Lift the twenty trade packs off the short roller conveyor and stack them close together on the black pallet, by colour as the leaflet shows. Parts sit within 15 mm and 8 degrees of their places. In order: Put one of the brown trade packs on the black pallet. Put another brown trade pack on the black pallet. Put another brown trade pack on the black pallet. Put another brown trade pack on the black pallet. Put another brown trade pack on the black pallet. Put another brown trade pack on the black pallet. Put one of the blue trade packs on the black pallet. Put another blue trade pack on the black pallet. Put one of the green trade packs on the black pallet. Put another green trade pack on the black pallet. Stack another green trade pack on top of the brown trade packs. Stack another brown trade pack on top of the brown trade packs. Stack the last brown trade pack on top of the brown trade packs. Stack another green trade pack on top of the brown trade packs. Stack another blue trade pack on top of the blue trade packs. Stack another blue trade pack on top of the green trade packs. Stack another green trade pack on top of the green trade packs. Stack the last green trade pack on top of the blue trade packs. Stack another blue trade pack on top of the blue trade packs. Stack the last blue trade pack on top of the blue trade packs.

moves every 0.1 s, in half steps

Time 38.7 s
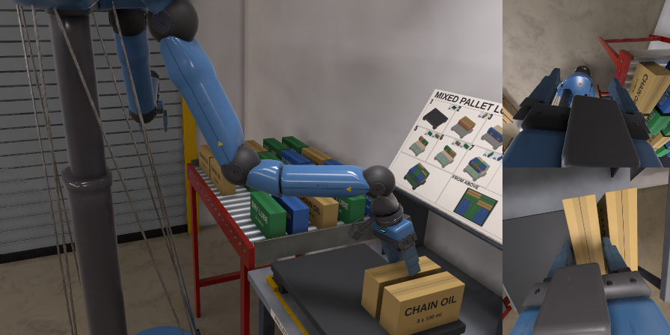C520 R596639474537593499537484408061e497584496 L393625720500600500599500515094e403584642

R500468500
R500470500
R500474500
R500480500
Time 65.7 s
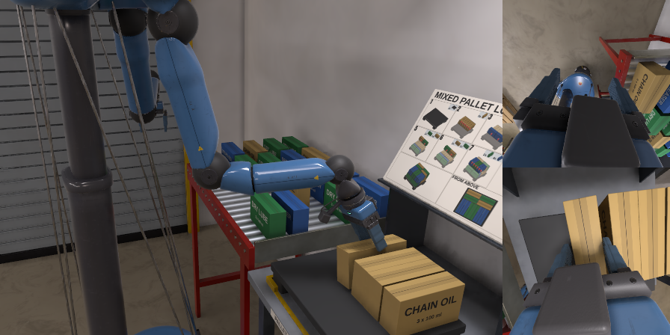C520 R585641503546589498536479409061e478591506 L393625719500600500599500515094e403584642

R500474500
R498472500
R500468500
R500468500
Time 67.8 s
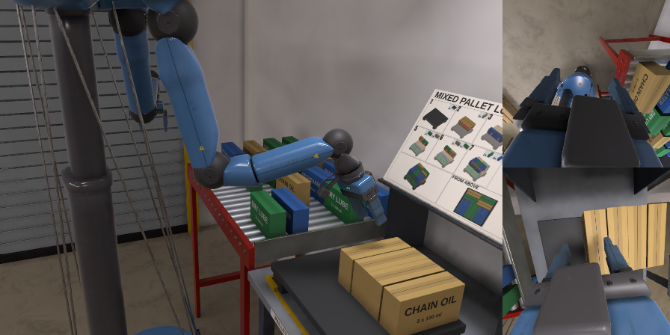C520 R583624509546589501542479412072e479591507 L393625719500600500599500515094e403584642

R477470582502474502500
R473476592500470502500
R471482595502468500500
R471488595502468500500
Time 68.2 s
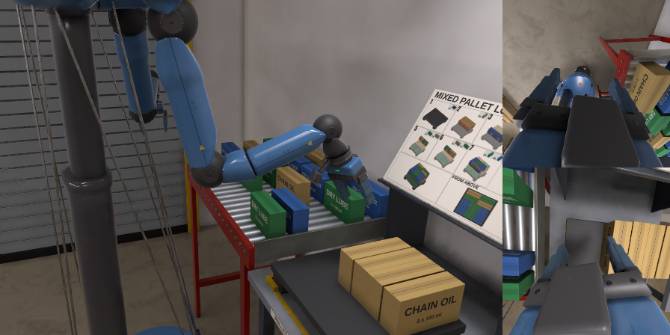C520 R578619526544589510558480421076e476592510 L393625720500600500599500515094e403584642

R471490595502468502500
R471492597504466502500
R469494597504466502500
R469498597502466502500
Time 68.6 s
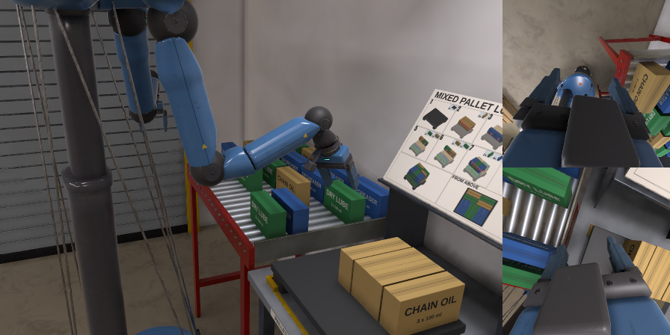C520 R570617550538589524578482440076e476592513 L393625720500600500599500515094e403584642

R473500598502468502500
R473502598504468502500
R471502597504466504500
R471504597504466504500
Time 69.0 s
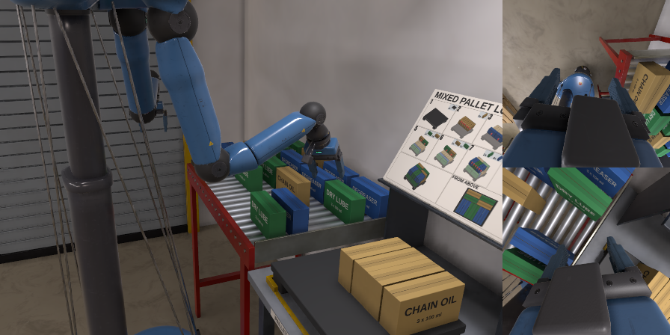C520 R564618571529590533591485462076e479591517 L393625720500600500599500515094e403584642

R471508597504468504500
R471512595504468504500
R471512595503468506500
R471514595503468506500
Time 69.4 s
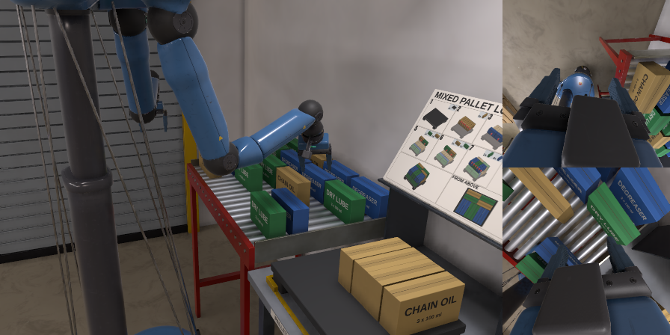C520 R557620593516590541598489485076e484588525 L393625720500600500599500515094e403584642

R471516593503468506500
R471518593503468506500
R471518593501468506500
R471518591501468506500
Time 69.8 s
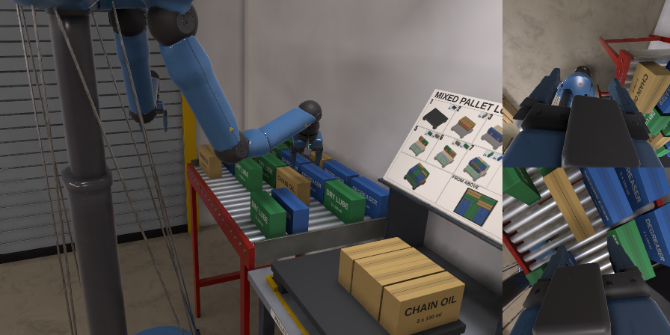C520 R550624614501590544599494510076e490583535 L393625720500600500599500515094e403584642

R474520590501468506500
R476524584501470506500
R479526574501474506500
R484534555500482504500
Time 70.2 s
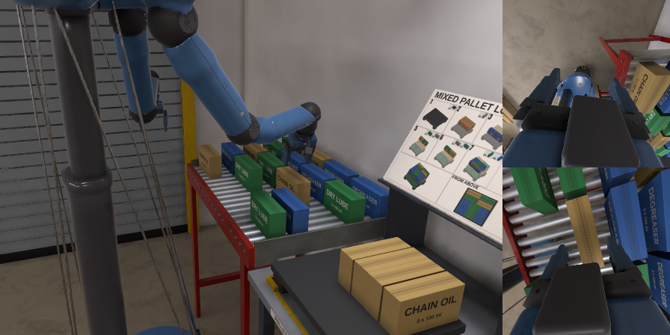C520 R545629631488589543595498530076e498573549 L393625720500600500599500515094e403584642

R488544535500488502500
R494550517
R500548504500498500500
R500542496
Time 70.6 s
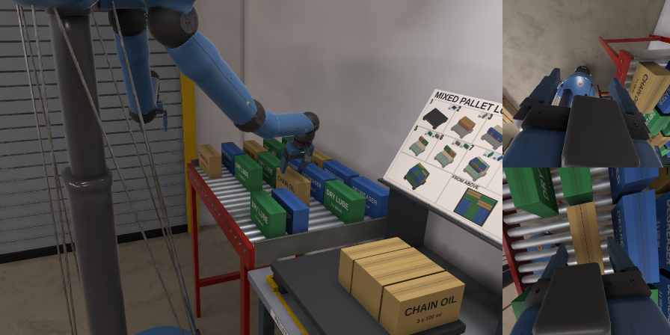C520 R542640638483589542592500538076e501566556 L393625720500600500599500515094e403584642

R502534498
R502526498
R502516498
R500508498
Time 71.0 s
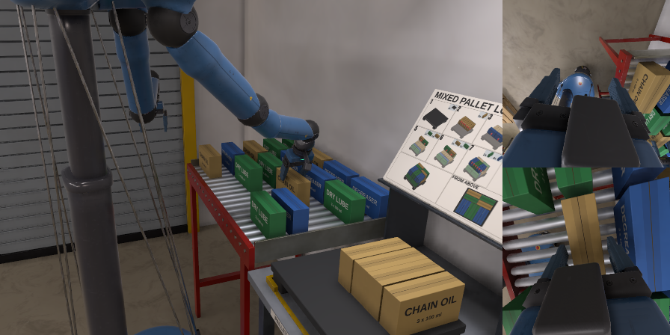C520 R542647638483589542592500538076e504563558 L393625720500600500599500515094e403584642

hold
hold
R500500500500500500460
R500500500500500500460
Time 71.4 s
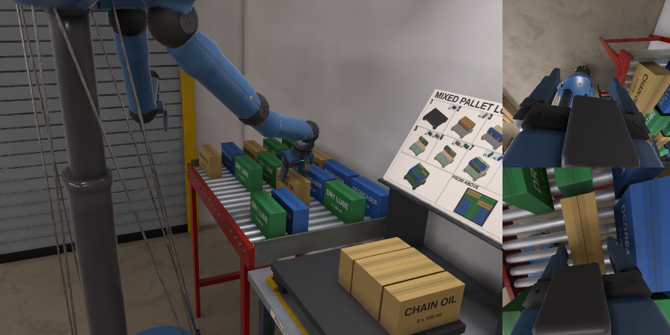C520 R542647638483589542592500538076e504563558 L393625720500600500599500515094e403584642

R500498500500500500460
R500498500500500500460
R500500500500500500460
R500500500500500500490
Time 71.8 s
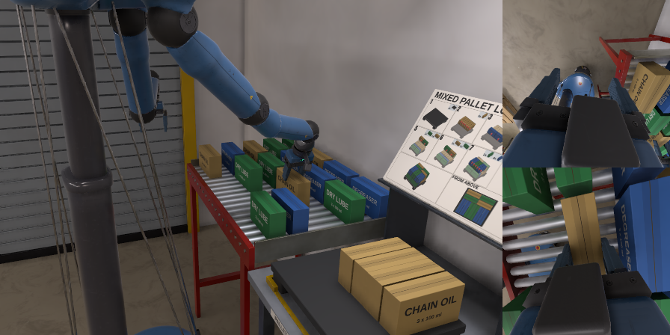C520 R542647638483589542592500538055e504563558 L393625720500600500599500515094e403584642

R500500500500500500490
R500500500500500500490
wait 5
R500492500
R500482500
R500466500
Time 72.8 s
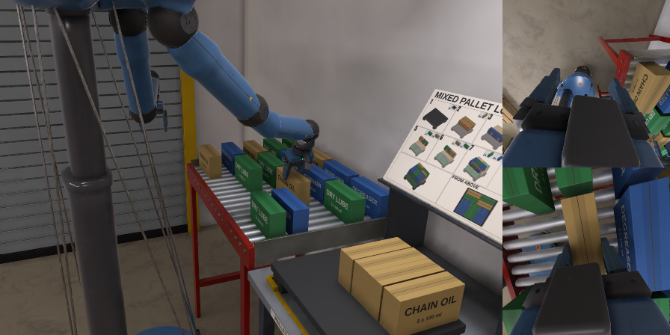C520 R542645638483589541592500538055e503564557 L393625720500600500599500515094e403584642

R500456498502502500500
R501444490502504500500
R504436482502506498500
R510432469502512496500
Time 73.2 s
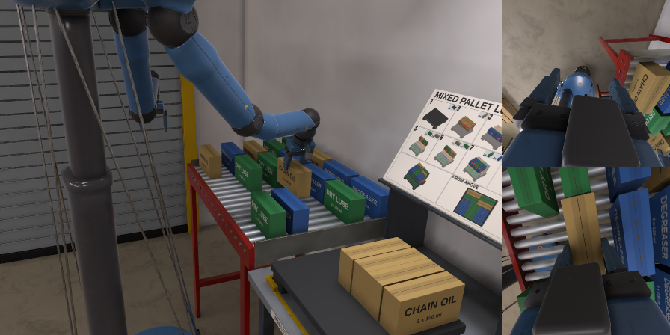C520 R543634636485589543594499535055e499571552 L393625720500600500599500515094e403584642

R515432455500520496500
R523440440502528496500
R528452431503532494500
R527464425501532494500
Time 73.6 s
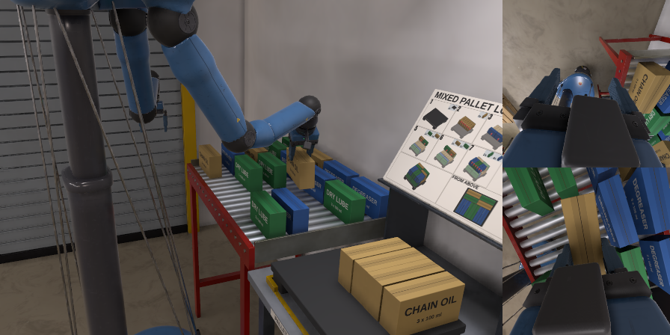C520 R548621623497589545599495516055e493580541 L393625720500600500599500515094e403584642

R529474425501532494500
R529482425501532494500
R527486425501534494500
R527488423501534494500
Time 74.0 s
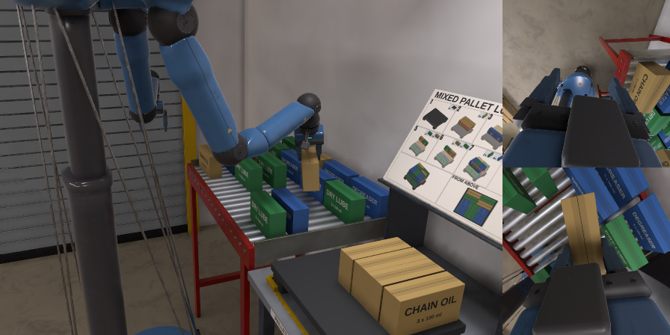C520 R554617607512589545599491491055e488585531 L393625720500600500599500515094e403584642

R525490420499532494500
R525494420499532494500
R525496420498534496500
R523498418498534496500
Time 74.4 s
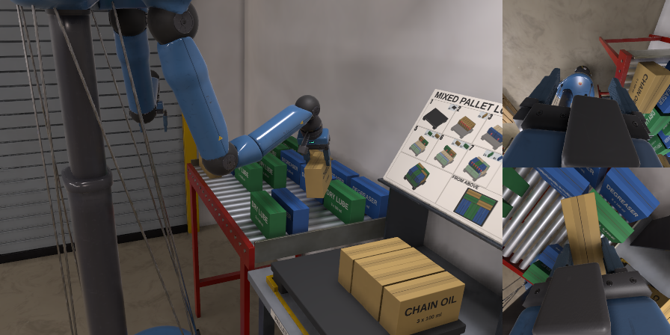C520 R560616589527588539593487466055e482589523 L393625720500600500599500515094e403584642

R521498418498534496500
R521502418496534496500
R521504418496532498500
R520506416498532498500
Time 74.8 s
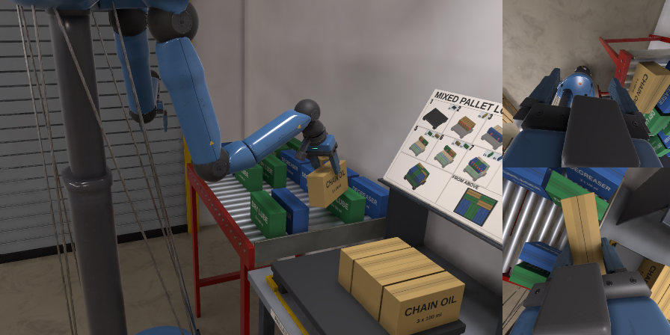C520 R565616571538588529581484444055e477591517 L393625720500600500599500515094e403584642

R520508416498534498500
R520512414496534498500
R520512414496534498500
R518514415498532498500
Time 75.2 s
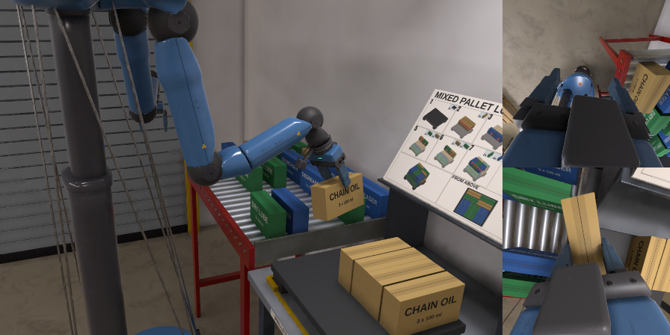C520 R570619552545588516564482425055e473592513 L393625720500600500599500515094e403584642

R517516417498532498500
R517520421498530500500
R515520425496526500500
R514524431496522500500
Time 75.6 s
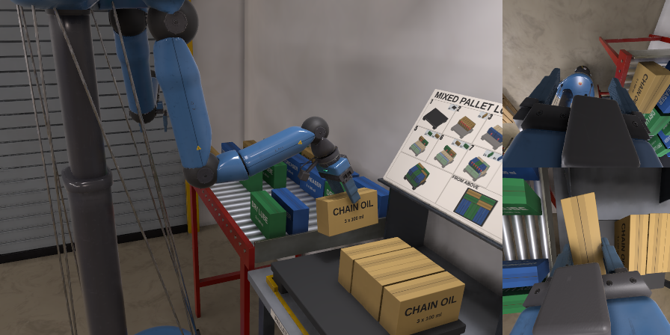C520 R574624534548588505545480413055e472592511 L393625720500600500599500515094e403584642

R513528437498520498500
R510534451500512498500
R508538465500506500500
R507538475
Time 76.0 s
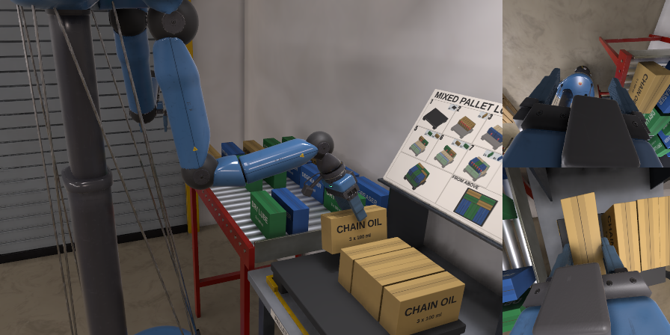C520 R577632523549587500536480409055e471593509 L393625719500600500599500515094e403584642

R506536479498500500500
R506532483
R504528486
R501522490
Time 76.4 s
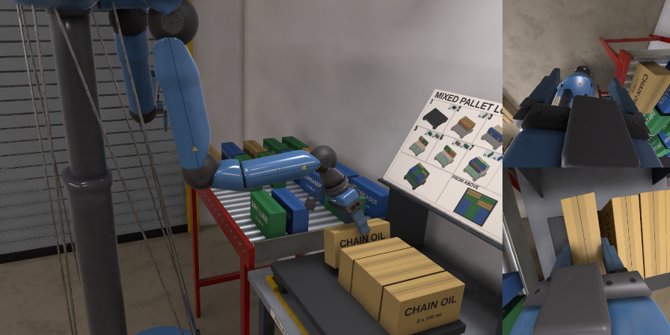C520 R579640519548587499536479409055e471593509 L393625720500600500599500515094e403584642

R499518494
R498512496
R500506498
R498504500
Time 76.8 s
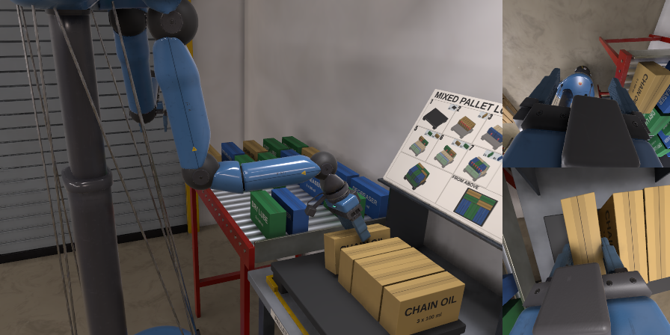C520 R579643518549587499536479409055e471593509 L393625720500600500599500515094e403584642

hold
hold
R500506500500500500514
R500506500500500500506
hold
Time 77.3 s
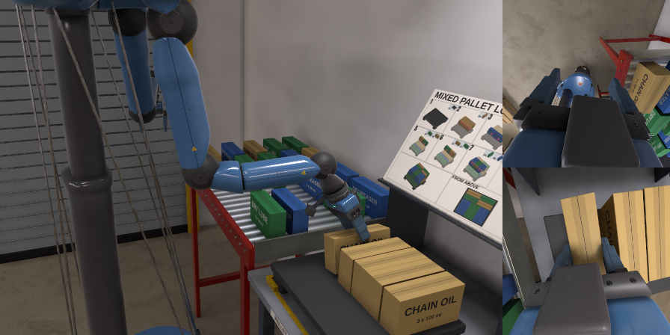C520 R579643518549587499536479409055e471593509 L393625720500600500599500515094e403584642

hold
hold
hold
R498498500
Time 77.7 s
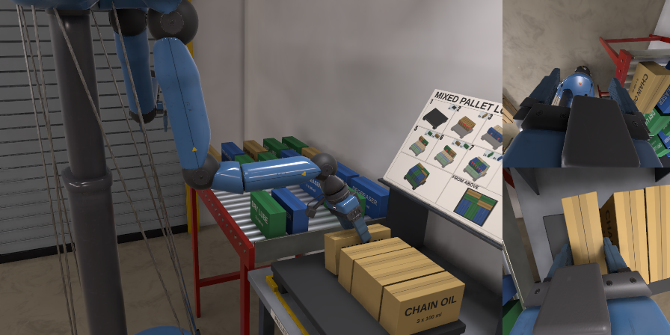C520 R579644518549587499536479409061e471593509 L393625719500600500599500515094e403584642

R498494500
R498490500
R500484500
R500480500
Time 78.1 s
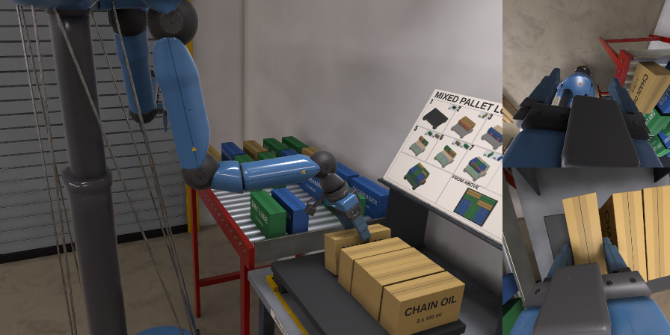C520 R579642518549587499536479409061e471593509 L393625720500600500599500515094e403584642

R500476500
R500474500
R500470500
R500468500
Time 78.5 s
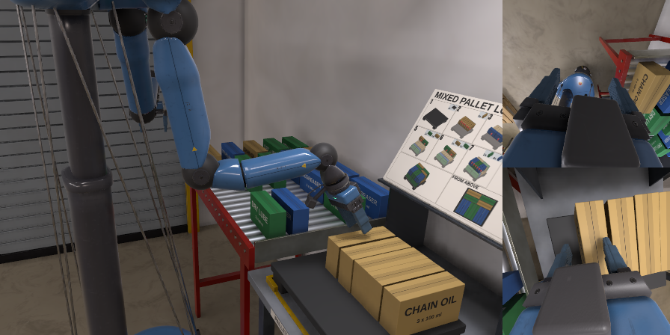C520 R579636518549587499536479409061e471593509 L393625720500600500599500515094e403584642

R500468500
R500474500
R500486500
hold
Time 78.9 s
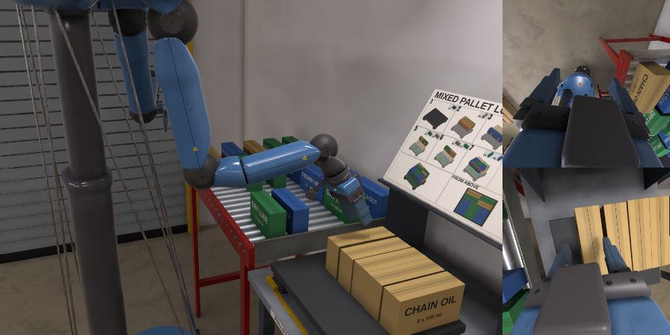C520 R579631518549587499536479409061e472592509 L393625720500600500599500515094e403584642

hold
B500501500
B501506501
B502516501
B503528501
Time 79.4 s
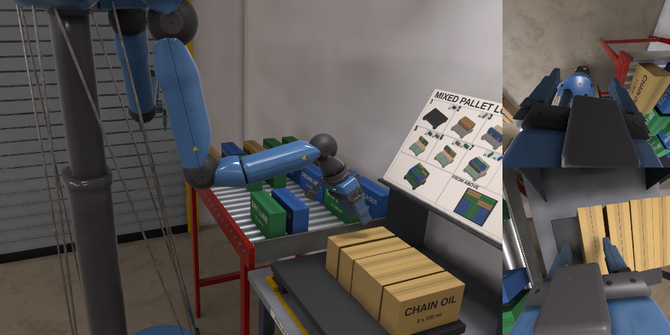C520 R578631520549587499536479409061e471592512 L392624721500600500599500515094e401584645

B505538502
B506545503
B506550503
B506552503
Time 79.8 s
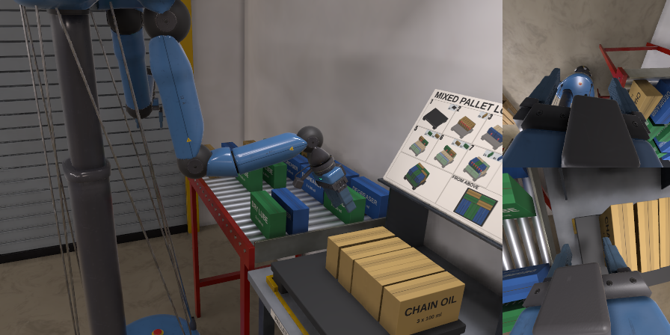C520 R571631541549587499537479410061e464592530 L383625740500600500599500516094e394584663

B507551503
B506547503
B505541503
B504532502
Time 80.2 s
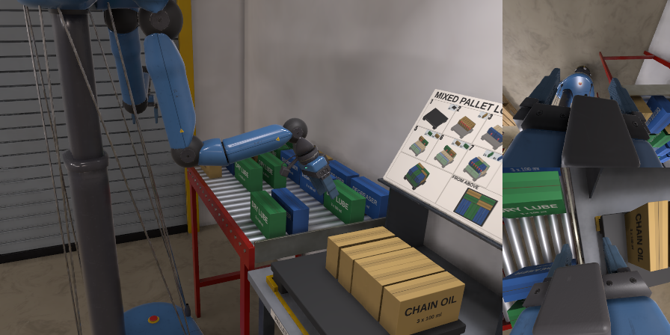C520 R563631562549587500538478410061e457592550 L374625760500600500599500516094e385584683

B503522501
B501511501
B503504502
B509502504
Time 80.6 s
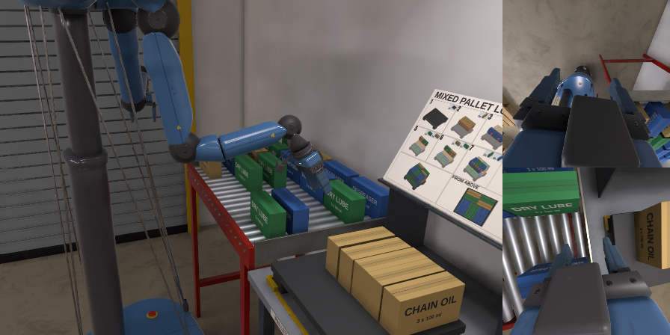C520 R561631569549587500538478410061e455592557 L371626766500600499599500517094e382584689

B517505507
B524508510
B529510513
B532511515
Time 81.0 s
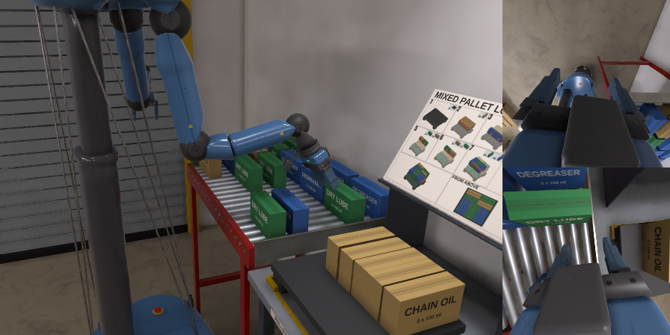C520 R569631580549587502541479411061e463592566 L373625772500600500598500520094e387584695

B533512515
B532511514
B528510513
B523508511
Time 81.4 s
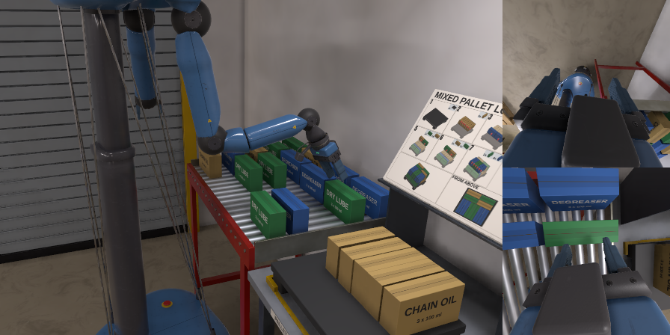C520 R579631600549587503545479413061e473592580 L375625782500600500597500524094e392584706

B517506508
B510503505
hold
hold
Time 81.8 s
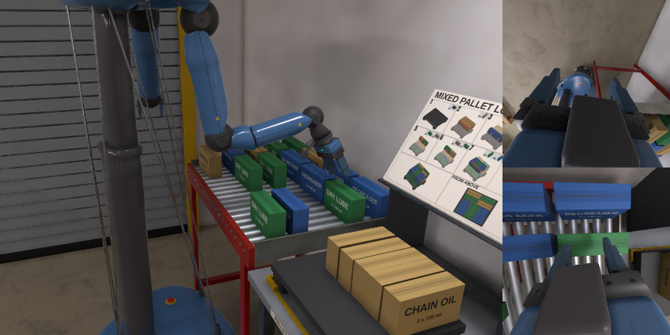C520 R583631607548587504546478414061e477592585 L375626786500600499597500526094e393584710

hold
hold
hold
hold
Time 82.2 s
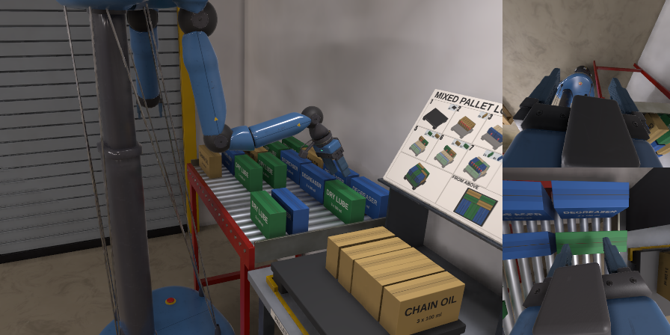C520 R582631606549587504546479414061e477592585 L375625785500600500597500526094e393584710

hold
hold
hold
hold
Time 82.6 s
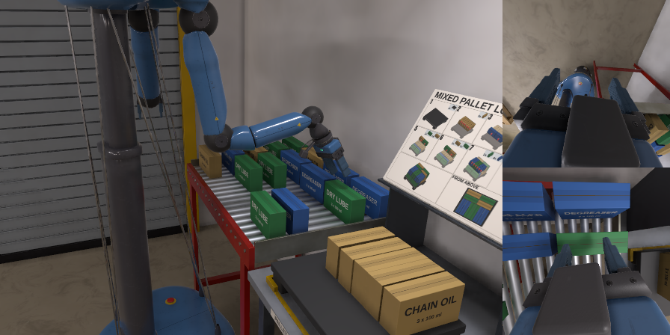C520 R582631607549587504546479414061e477592585 L375625786500600500597500526094e393584710

R489496507500498500515
R478494518500494500500
R465490528502492502500
R453488539502490502500
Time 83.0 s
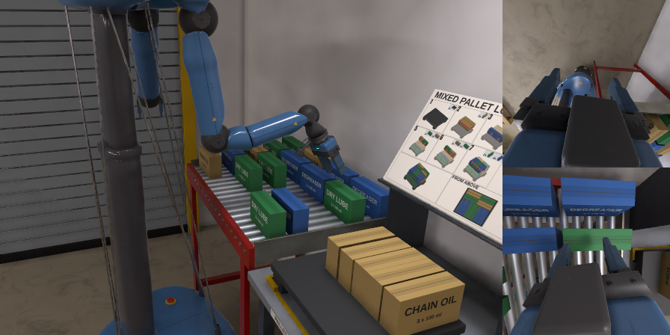C520 R578630610548588507549479415061e474593585 L375625786500600500597500526094e393584710

R442486546502486502500
R432484553502484502500
R425484558504482502500
R423484560504482502500
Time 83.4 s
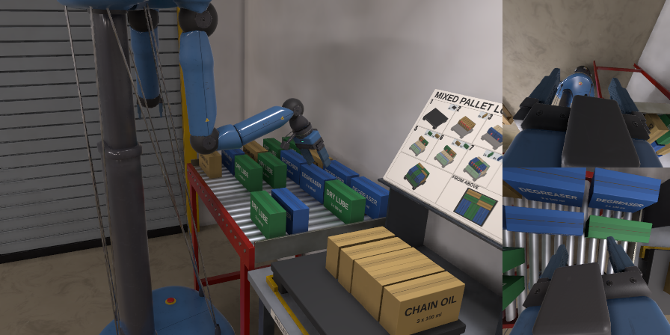C520 R563626621546588513559481421076e465593582 L375625786500600500597500526094e393584710

R422484562504480502500
R422486562504480502500
R422488562502480504500
R422490562502480504500
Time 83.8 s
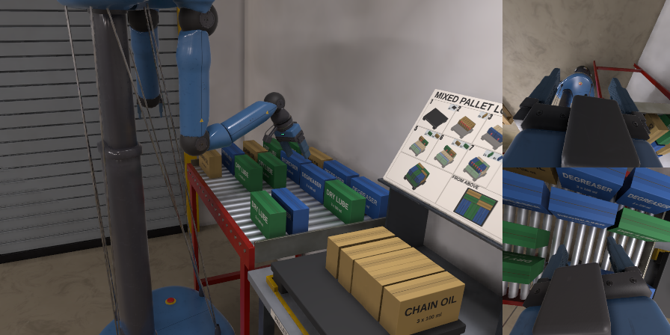C520 R545623634541589521570483431076e458593578 L375625786500600500597500526094e393584710

R422490564504478504500
R422492564504478504500
R424492566502478504500
R424492564501476506500
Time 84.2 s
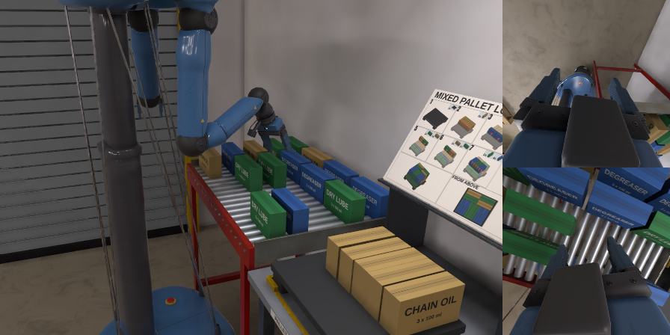C520 R528621648535589528581486443076e458593574 L375625786500600500597500526094e393584710

R422494566501476506500
R422496568502476504500
R422496566502474504500
R422498566501474506500
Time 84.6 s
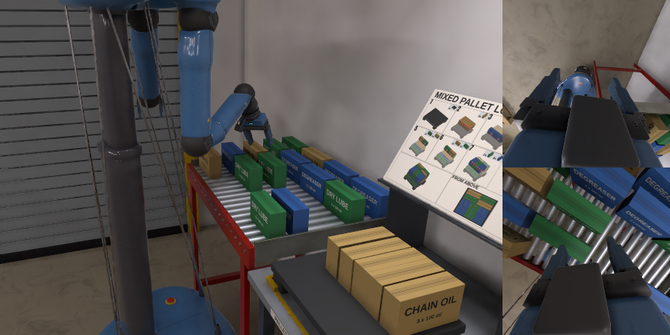C520 R511620662527590534590489459076e461593575 L375625786500600500597500526094e393584710

R424500566499472506500
R424502568499472506500
R424506568499470506500
R424508568499470506500
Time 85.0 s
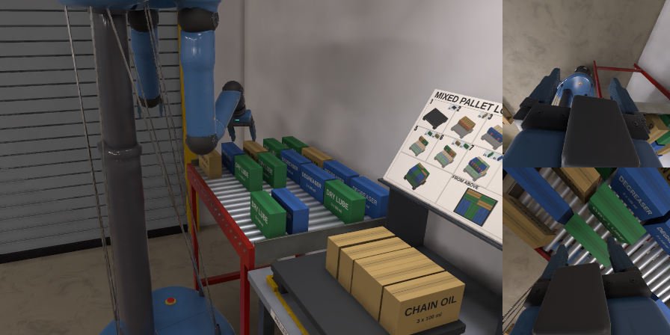C520 R493621676516591538597492479076e464593582 L375625786500600500597500526094e393584710

R426512570497468506500
R428516570497466506500
R428518568497466506500
R428518568497466506500
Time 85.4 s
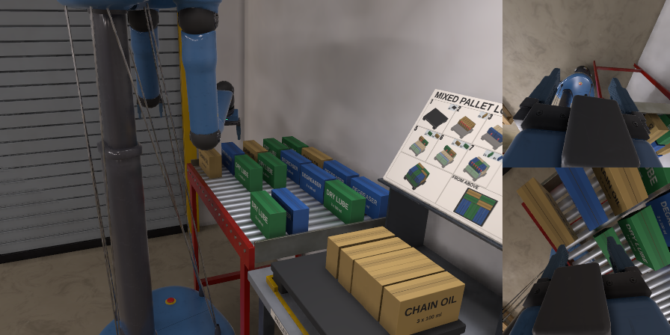C520 R477624691503593538600495503076e465593593 L375625786500600500597500526094e393584710

R428516568497466506500
R430516566495468506500
R435520559496470504500
R442528552498472504500
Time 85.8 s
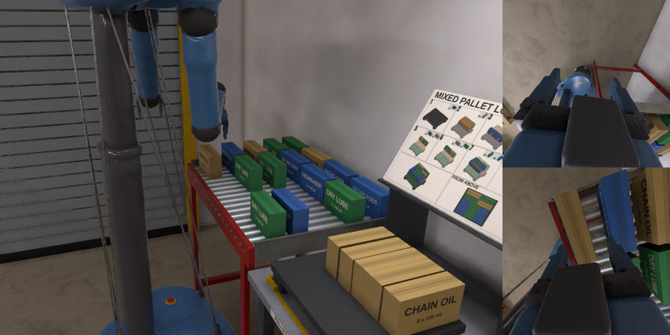C520 R461628705492594534596499527076e465590607 L375625786500600500597500526094e393584710

R462542536500480502500
R482552520500490502500
R493552507
R500546502
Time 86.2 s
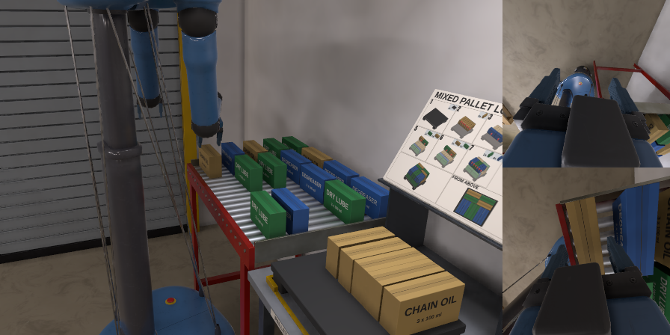C520 R456639710487594532593500536076e464588612 L375625786500600500597500526094e393584710

R500540500
R500534498
R500524498
R500516500
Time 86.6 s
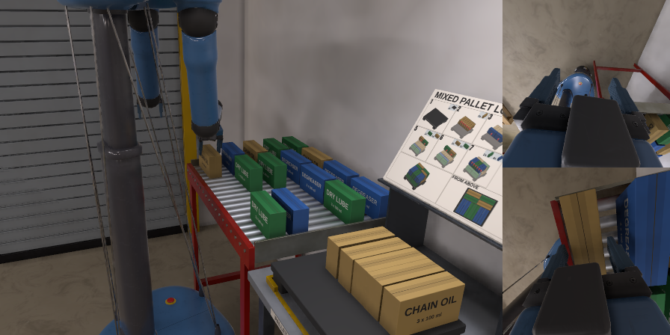C520 R456646710487594532593501536076e464588612 L375625786500600500597500526094e393584710

R500508500
hold
hold
R500500500500500500460
R500500500500500500460
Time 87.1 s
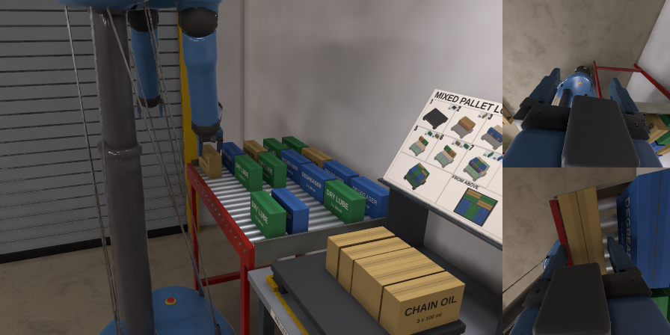C520 R456648710487594532593501536076e464588612 L375625786500600500597500526094e393584710

R500500500500500500460
hold
R500500500500500500460
R500500500500500500490
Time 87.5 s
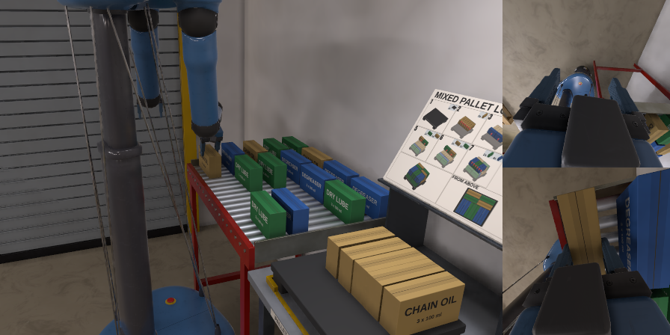C520 R456648710487594532593501536055e464588612 L375625786500600500597500526094e393584710

R500500500500500498490
R500500500500500498490
R500500500500500500500
hold
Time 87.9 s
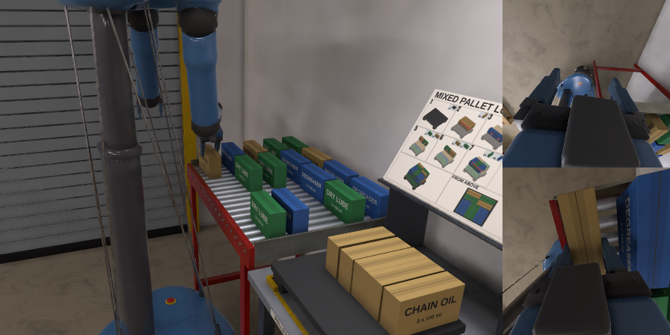C520 R456648710487594532593500536055e464588612 L375625786500600500597500526094e393584710

hold
hold
hold
R500490500
R500480500
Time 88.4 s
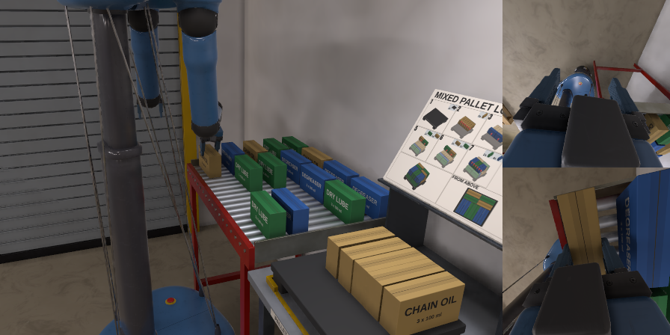C520 R456647710487594532593500536055e464588612 L375625786500600500597500526094e393584710

R498466500
R498454500
R500440500
R502430498
